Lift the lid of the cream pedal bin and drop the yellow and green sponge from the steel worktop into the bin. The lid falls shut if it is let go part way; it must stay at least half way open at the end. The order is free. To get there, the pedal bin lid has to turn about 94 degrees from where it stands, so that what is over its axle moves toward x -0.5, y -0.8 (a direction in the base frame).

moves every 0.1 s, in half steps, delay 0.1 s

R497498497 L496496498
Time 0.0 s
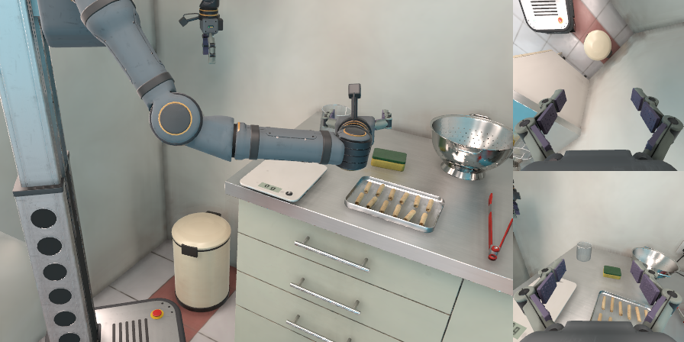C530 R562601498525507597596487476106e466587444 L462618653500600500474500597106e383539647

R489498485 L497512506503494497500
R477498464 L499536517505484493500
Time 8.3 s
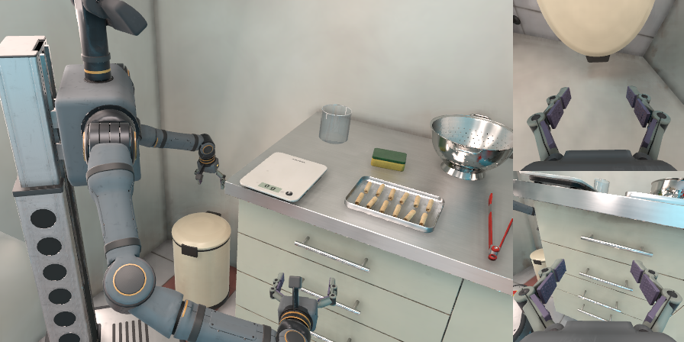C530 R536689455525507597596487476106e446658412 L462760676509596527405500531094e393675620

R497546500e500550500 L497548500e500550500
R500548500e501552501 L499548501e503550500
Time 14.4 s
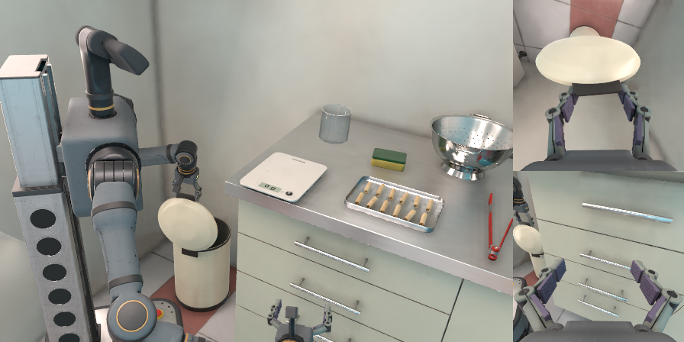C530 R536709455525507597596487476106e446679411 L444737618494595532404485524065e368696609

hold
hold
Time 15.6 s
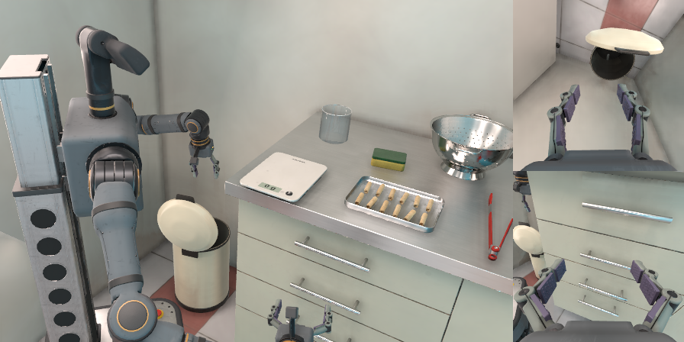C530 R536709455525507597596487476106e446679411 L464711618512598519402509515064e383677636

L579394470472484466505
L579392473472484466500
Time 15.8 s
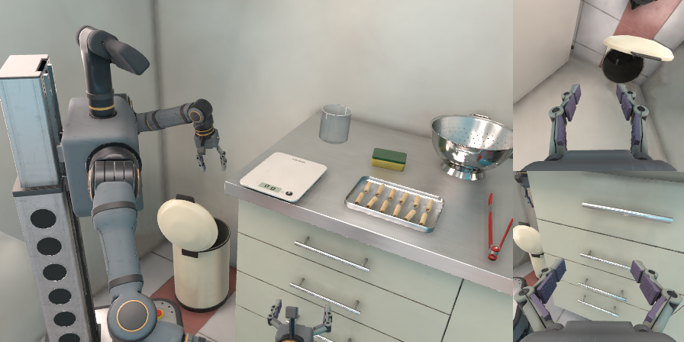C530 R536709455525507597596487476106e446679411 L471702615520597512402519508063e388676637

L580392475473486465500
L583394475472486464500
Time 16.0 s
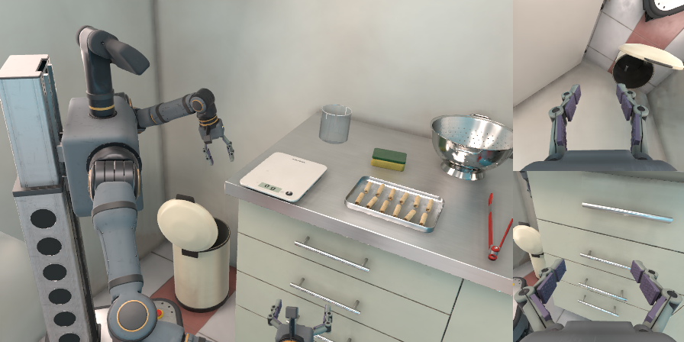C530 R536709455525507597596487476106e446679411 L478692613529595505404529501065e393674639

L583394478474488464505
L583394478474488464500
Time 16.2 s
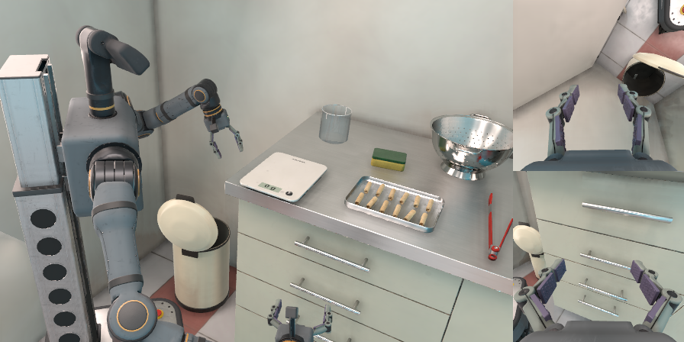C530 R536709455525507596596487476106e446679411 L485683611539592498408539495070e399676638

L584394479476488462500
L586396478474488464500
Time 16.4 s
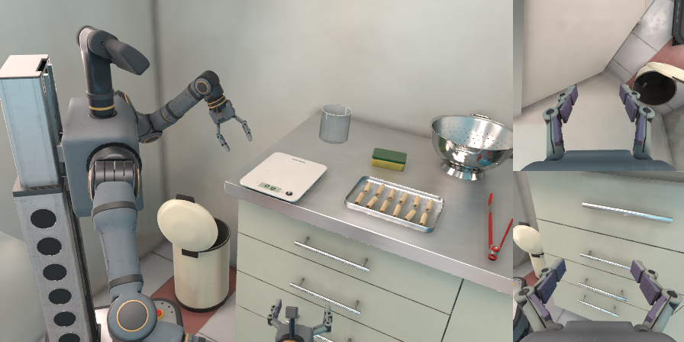C530 R536709455525507596596487476106e446679411 L493674609549587493413548488073e407679636

L586396478476488465500
L586396475474486469500
